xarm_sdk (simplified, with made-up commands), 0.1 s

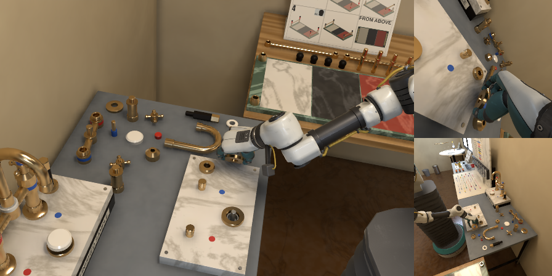R 282 -538 59, -10 -34 -93, 96 -27 0, 31, tips 15 14 124, 15 77 125, 6 45 63, -10 43 56, -22 42 51. Base. Camera 504 299 938, -12 -72 -69, -99 9 8
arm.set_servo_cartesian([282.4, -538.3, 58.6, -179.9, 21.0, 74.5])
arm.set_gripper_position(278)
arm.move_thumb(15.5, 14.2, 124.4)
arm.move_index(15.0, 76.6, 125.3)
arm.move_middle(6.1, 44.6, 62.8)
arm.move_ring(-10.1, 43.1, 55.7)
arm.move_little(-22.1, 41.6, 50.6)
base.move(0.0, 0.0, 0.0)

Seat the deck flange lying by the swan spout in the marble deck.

arm.set_servo_cartesian([282.9, -536.9, 60.7, -179.8, 21.0, 74.5])
arm.set_gripper_position(150)
arm.move_thumb(16.4, 25.7, 123.2)
arm.move_index(16.2, 65.0, 124.2)
arm.move_ring(-10.2, 43.4, 55.6)
arm.move_little(-21.7, 41.6, 50.5)
base.move(0.1, -0.1, 0.0)
